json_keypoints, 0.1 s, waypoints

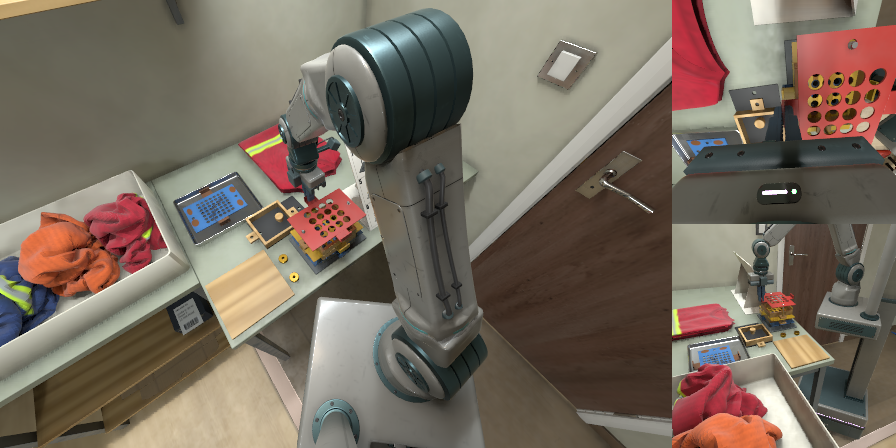R 440 278 142, 1 -1 -100, -72 -69 0, 3. Base. Head 6 57. Camera -7 157 702, 54 5 -84, 10 -100 0
{"arm": {"points": [439.1, 279.0, 261.9, 448.1, 286.3, 141.9, 431.3, 270.2, 141.9]}, "base": [0.0, 0.0, 0.000], "head": [0.099, 1.000]}

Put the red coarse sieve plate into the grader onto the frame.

{"arm": {"points": [438.6, 280.0, 262.4, 446.9, 285.1, 142.4, 432.5, 271.3, 142.5]}, "base": [0.0, 0.1, 0.000], "head": [0.088, 1.001]}
